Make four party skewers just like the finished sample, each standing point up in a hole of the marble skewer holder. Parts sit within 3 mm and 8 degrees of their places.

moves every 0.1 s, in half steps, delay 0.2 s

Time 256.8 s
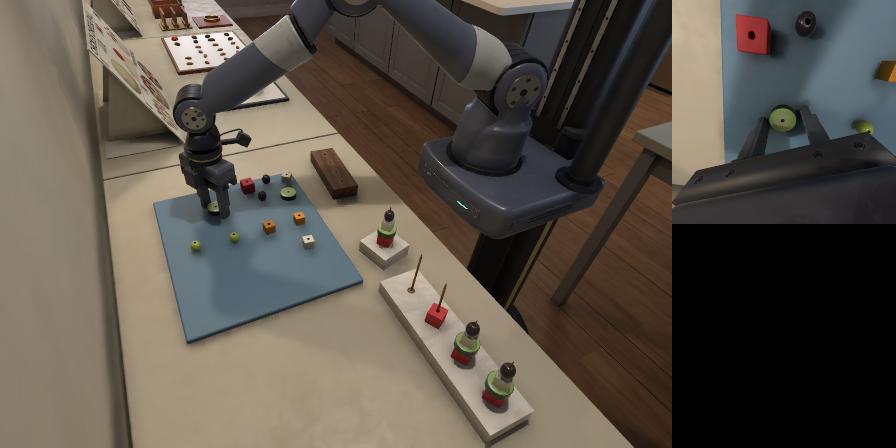C543 R447646419500600499581500441045e512535430

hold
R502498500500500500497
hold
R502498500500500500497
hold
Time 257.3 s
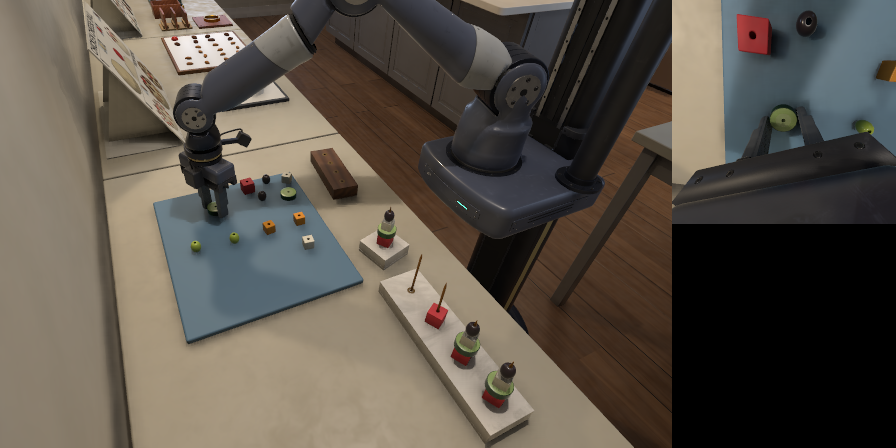C543 R447646419500600500581500441039e512535430

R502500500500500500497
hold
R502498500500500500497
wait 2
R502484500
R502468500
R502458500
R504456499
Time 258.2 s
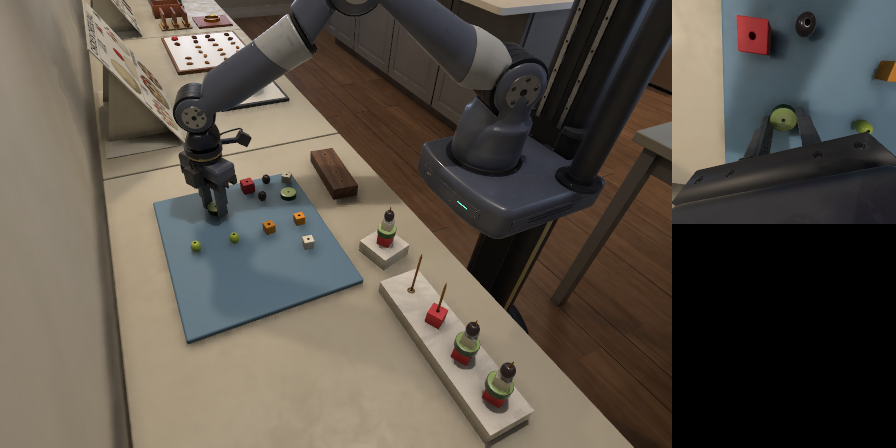C543 R447644419500600500581500441035e513533431

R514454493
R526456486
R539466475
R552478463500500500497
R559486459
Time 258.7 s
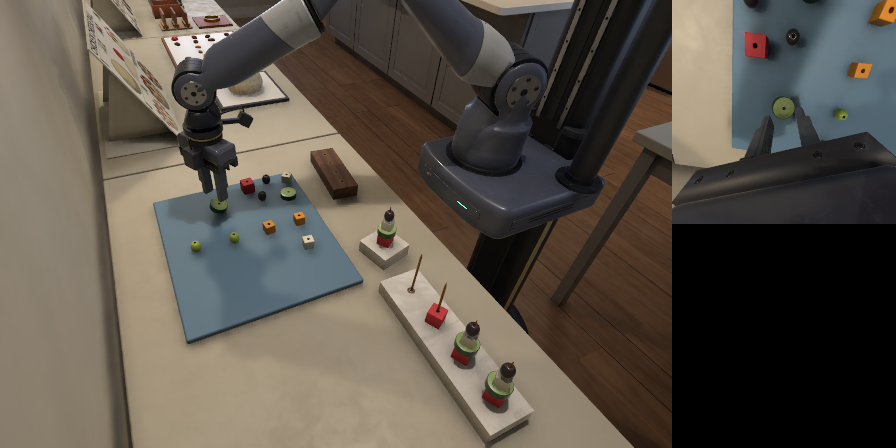C543 R451633417500600500581500441032e520524429

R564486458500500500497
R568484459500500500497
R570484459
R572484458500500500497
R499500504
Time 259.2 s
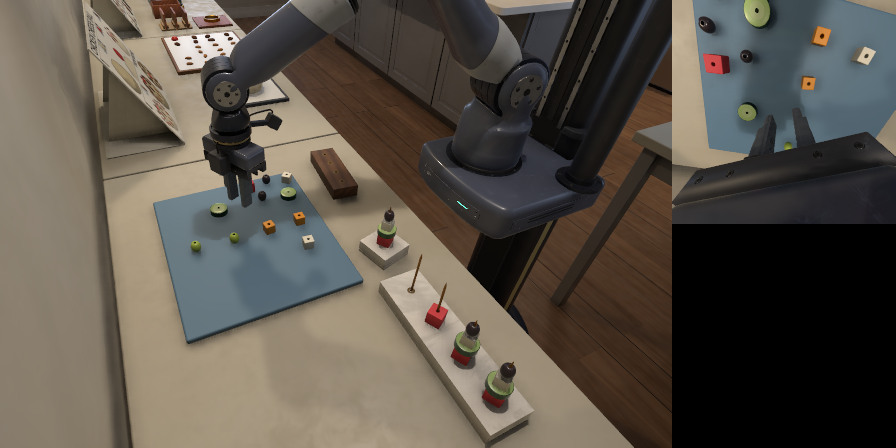C543 R468629405500600500581500441026e530514424

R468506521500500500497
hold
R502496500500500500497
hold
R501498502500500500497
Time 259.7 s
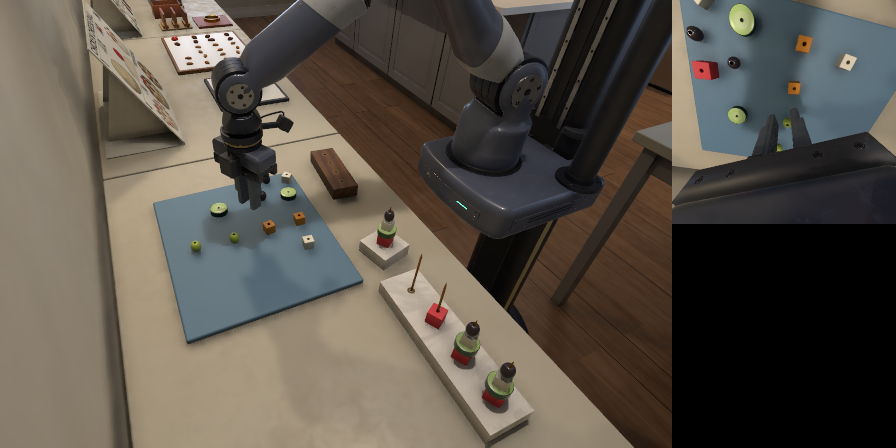C543 R469629404500600500581500441017e530514424

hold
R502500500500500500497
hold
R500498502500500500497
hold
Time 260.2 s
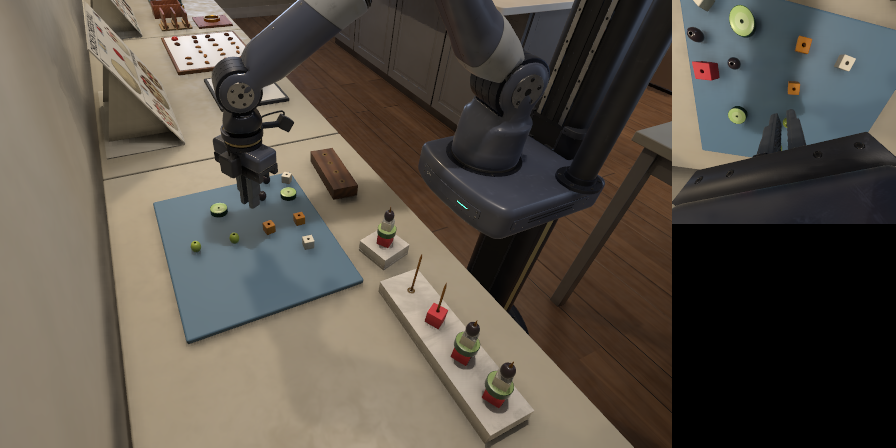C543 R469628404500600500581500441011e530514424

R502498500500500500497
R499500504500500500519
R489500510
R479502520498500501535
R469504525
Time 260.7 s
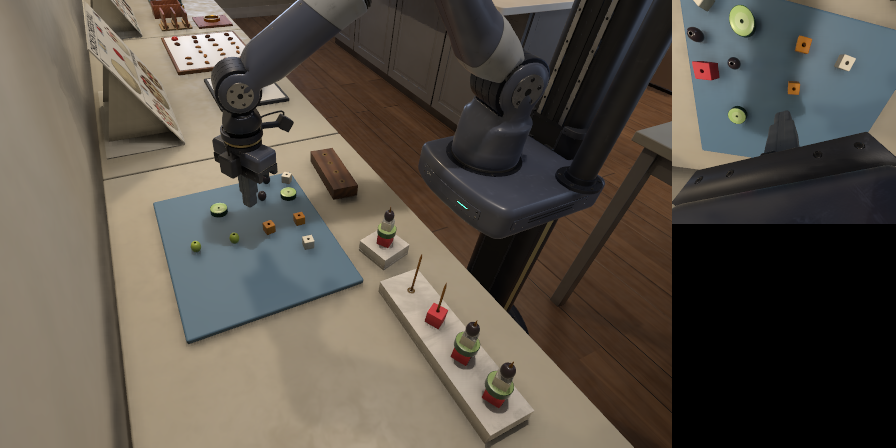C543 R469629405500600500581500441007e529515424

R462506530500500500533
R456506530
R453508534
R455510534
R457520533
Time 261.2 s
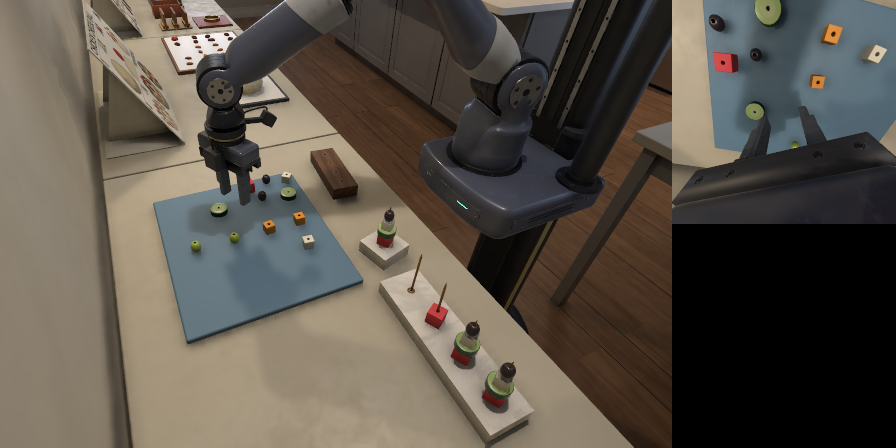C543 R457630413500600500581500441053e523521428

R467532525
R477544517500500500500
R490546508
R499542504
R502532500
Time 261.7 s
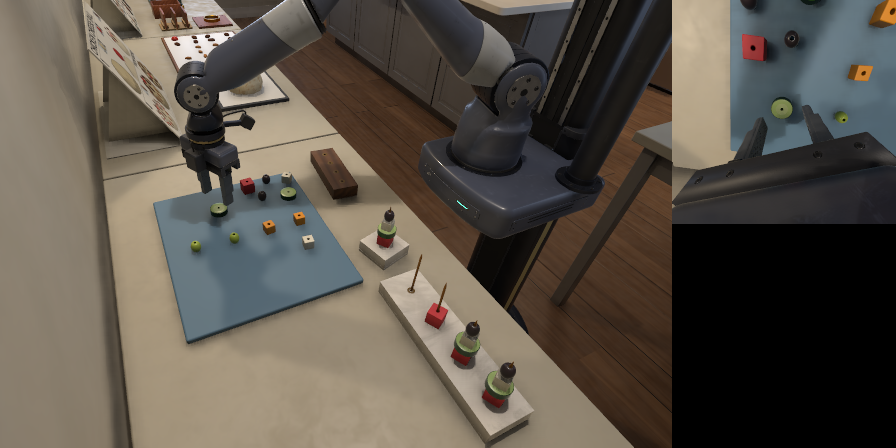C543 R449640419500600500581499441053e515531430

R502522500
R502510500
R502502500
R502500500
hold
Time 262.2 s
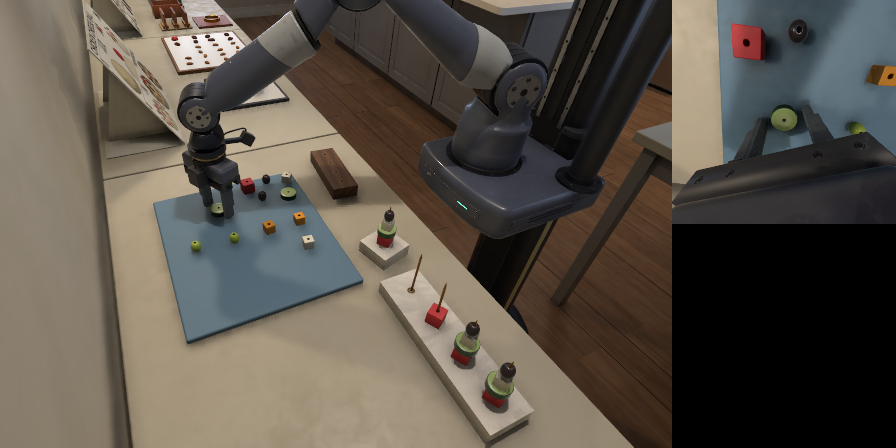C543 R449646419500600500581500441053e514534430

hold
R500504500
R499510498
hold
R500504498
R500504498500500500496
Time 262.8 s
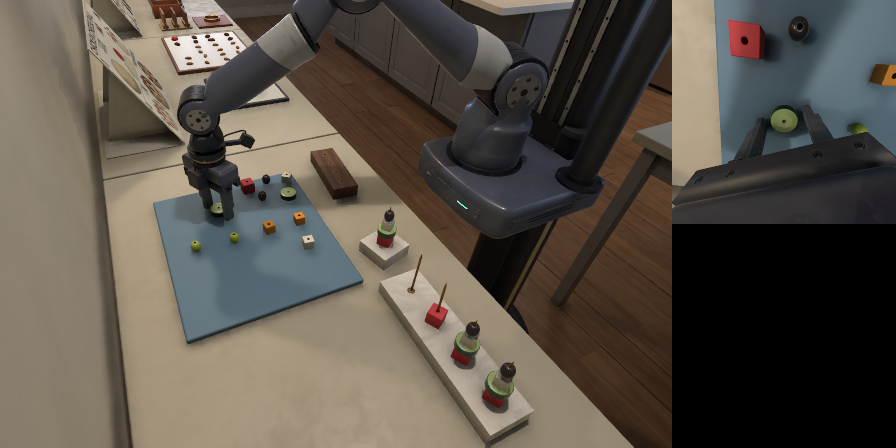C543 R448647418500600500581500441053e513535430

hold
R502504500500500500496
hold
R502504500500500500496
hold
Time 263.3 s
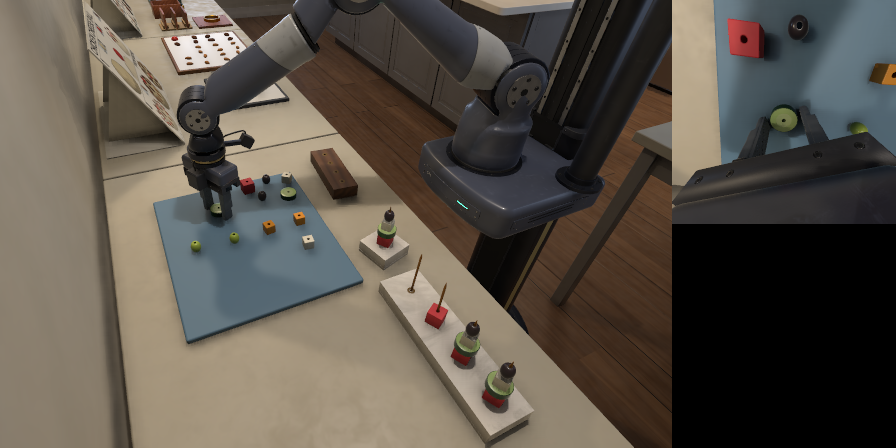C543 R448647418500600500581500441046e513535430

R502504500500500500496
hold
R502504500500500500496
hold
R502504500500500500496
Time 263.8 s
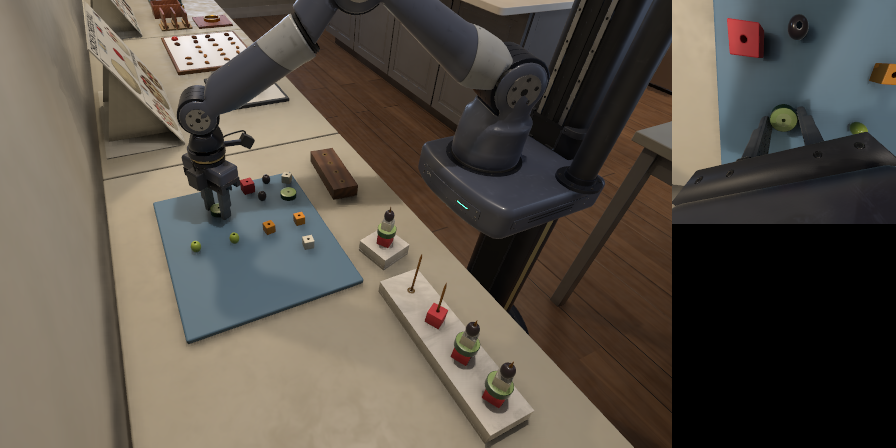C543 R448647418500600500581500441035e513535430

hold
R502504500500500500496
R502504500500500500505
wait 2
R502502500
R502500500
R502496500
R502490500
R500486500
R502488500
R502492500
R502492500
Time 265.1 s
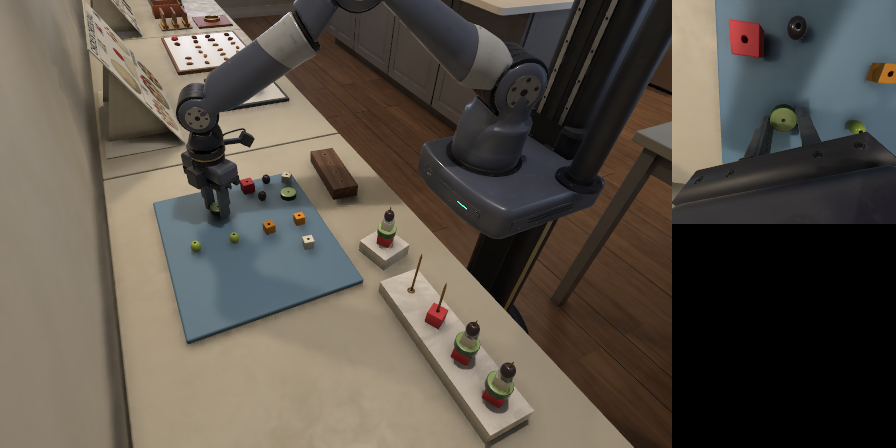C543 R448645418500600500581500441034e514534430

hold
hold
hold
R501488502
R501478502
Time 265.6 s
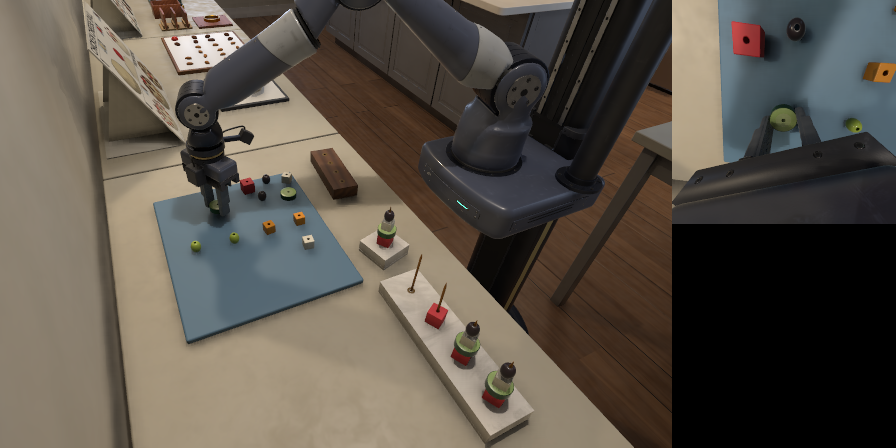C543 R448644418500600500581500441034e514533430

R500474502
R502474500
R504470499
R511468497
R519470488
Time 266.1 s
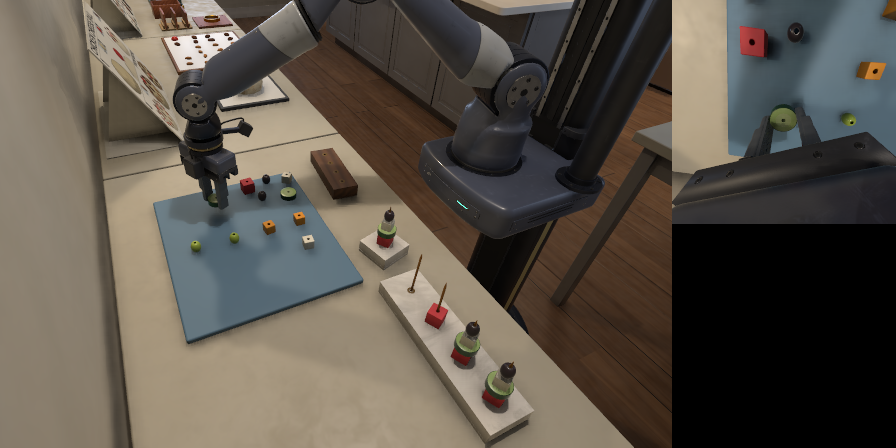C543 R448638418500600500581500441034e516529430

R527474482
R536482480
R541488477
R541492475
R542492473
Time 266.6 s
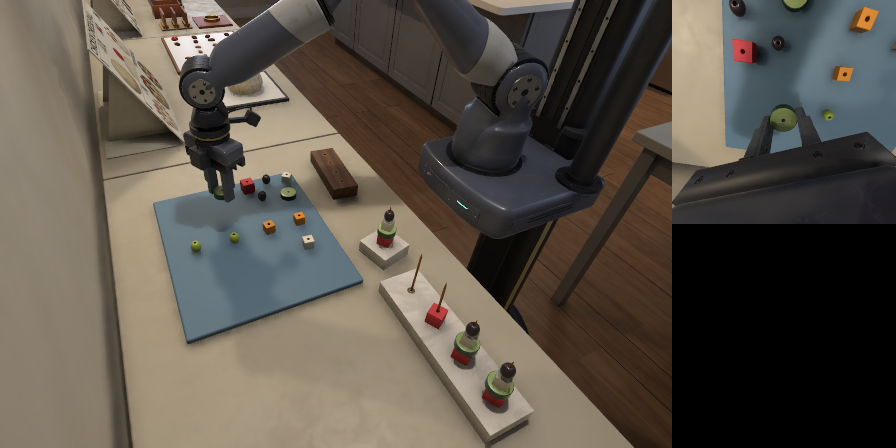C543 R455632414500600500581500441034e522522428

R544490474
R546488472
R546486470
R546486470
R548488471
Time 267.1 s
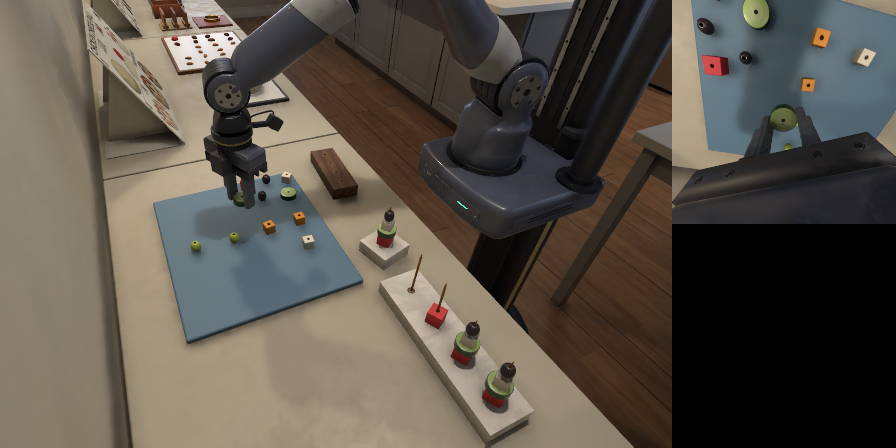C543 R467630406500600500581500441034e529515424

R553488470
R556488466
R556486464
R556486464
R556486466
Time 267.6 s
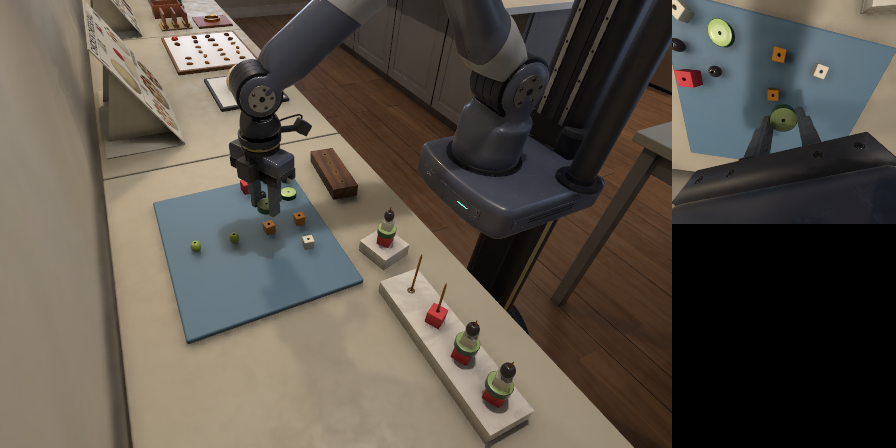C543 R482626396500600500581500441034e538509420

R553488468
R553486468
R554488466
R554488466
R556488466
